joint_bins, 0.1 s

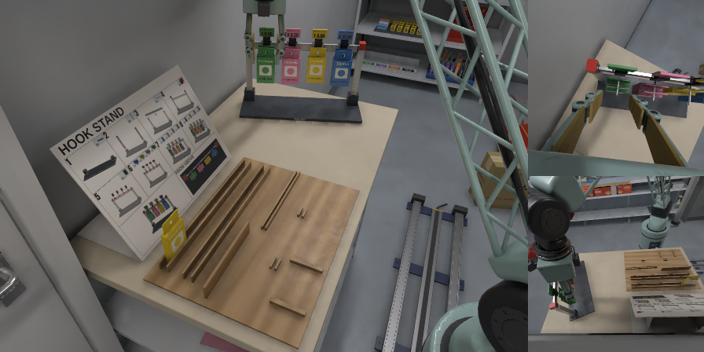R joints 38 38 74 -9 55 36, 766 -624 1061, 10 -24 -97, -94 -35 -1, 67. Torso joints 10. Base. Camera 293 426 1529, 31 -70 -64, -91 -42 1

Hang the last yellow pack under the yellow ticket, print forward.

126 124 134 128 126 131 96 128 128 128 128
